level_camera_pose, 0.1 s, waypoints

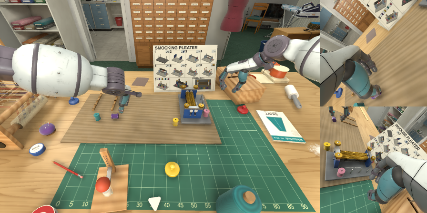R 358 420 624, 0 100 1, -76 -1 64, 31, tips 21 32 153, 34 83 155, 9 84 154. L -195 500 570, -23 97 0, -3 -1 -100, 40, tips 21 -28 153, 33 -88 155, 9 -89 155. Base. Head 0 41. Camera 583, 0 66 75, 100 0 0
R589605406500600501424499564031t500500500i500500500m500500500 L451625392477597500497499400040t500500500i500500500m500500500 B500500500 E500500

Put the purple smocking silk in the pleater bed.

R590605406500600500424500565031t499499500i500501500 L439628389474597499505500400041 E500501
